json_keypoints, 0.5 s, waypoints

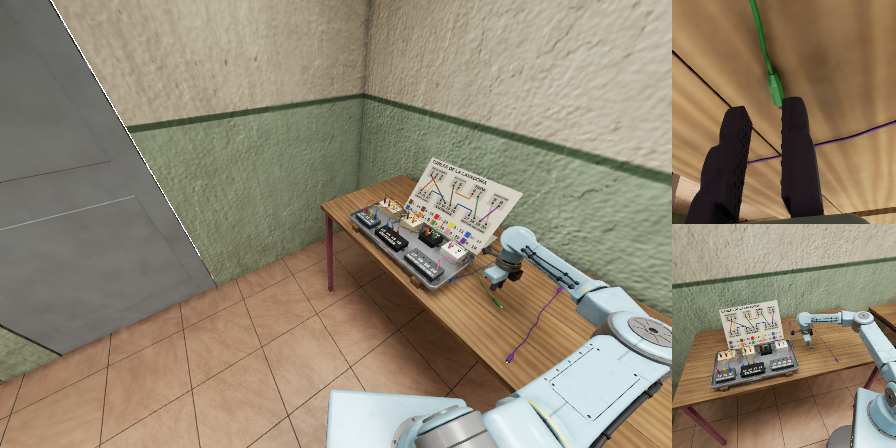R 527 -359 64, -16 -7 -98, 43 -90 0, 20. Base. Camera 25 190 743, 76 5 -65, 6 -100 0
{"arm": {"points": [546.1, -350.1, 182.0, 518.6, -340.7, 63.9, 535.7, -376.8, 63.8]}, "base": [0.0, 0.0, 0.000]}

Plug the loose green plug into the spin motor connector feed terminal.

{"arm": {"points": [540.4, -351.9, 162.9, 506.5, -346.1, 46.5, 521.3, -380.0, 46.3]}}
